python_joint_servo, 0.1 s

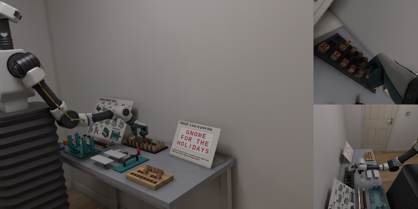R joints 22 4 68 -4 -52 -5, 568 -295 59, 1 -18 -98, 100 4 0, 10, tips 15 29 124, 15 65 126, 6 44 74, -10 40 66, -21 39 60. Torso joints 461. Base. Camera -437 -1559 595, 66 72 -20, 72 -68 -8
arm.servo_j([0.382, 0.073, 1.186, -0.063, -0.911, -0.082])
arm.gripper.move(0.010)
arm.move_thumb(0.015, 0.029, 0.124)
arm.move_index(0.015, 0.065, 0.126)
arm.move_middle(0.006, 0.044, 0.074)
arm.move_ring(-0.010, 0.040, 0.066)
arm.move_little(-0.021, 0.039, 0.060)
torso.move(0.461)
base.move(0.000, 0.000, 0.000)

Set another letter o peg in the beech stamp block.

arm.servo_j([0.397, 0.068, 1.125, -0.070, -0.865, -0.077])
arm.move_index(0.015, 0.064, 0.126)
arm.move_middle(0.006, 0.043, 0.074)
arm.move_little(-0.021, 0.039, 0.059)
